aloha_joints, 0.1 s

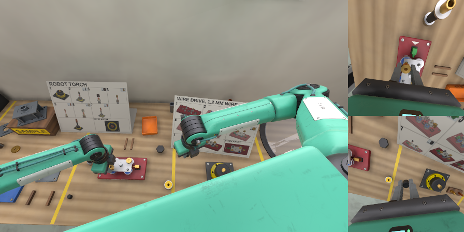R joints 58 47 -93 131 -127 84 -100, 369 -162 183, 5 1 -100, 11 -99 0, 17. L joints 57 42 -96 108 56 -73 142, 454 180 86, 1 1 -100, 94 -35 0, 26. Torso joints 833. Base. Head -18 53. Camera 126 -23 815, 57 -19 -80, -31 -95 0
[0.986, 0.738, -1.672, 1.880, 0.971, -1.267, 2.476, 0.23, 1.009, 0.817, -1.629, 2.279, -2.221, 1.467, -1.744, 0.15, 0.833, 0.000, 0.000, 0.000, -0.314, 0.925]

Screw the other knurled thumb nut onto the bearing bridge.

[0.985, 0.737, -1.671, 1.875, 0.971, -1.265, 2.473, 0.01, 1.009, 0.817, -1.629, 2.278, -2.221, 1.467, -1.744, 0.00, 0.833, 0.000, 0.000, 0.000, -0.313, 0.925]
